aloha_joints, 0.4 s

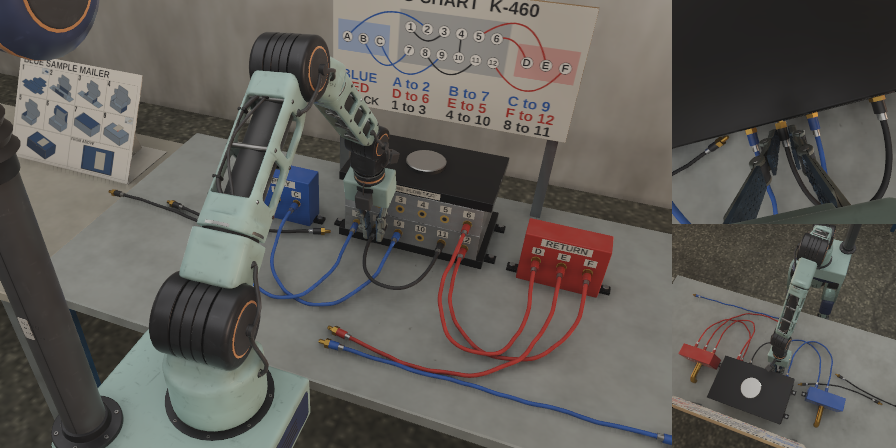R joints -3 49 -7 91 13 27 -12, 644 -20 910, 25 0 -97, -1 -100 0, 18. Torso joints 437. Base. Camera -427 -351 1782, 74 29 -61, 37 -93 0
[-0.052, 0.853, -0.128, 1.584, 0.230, 0.467, -0.207, 0.13, 0.437, 0.000, 0.000, 0.000]

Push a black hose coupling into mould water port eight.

[-0.052, 0.864, -0.128, 1.556, 0.230, 0.461, -0.204, 0.00, 0.437, 0.000, 0.000, 0.000]
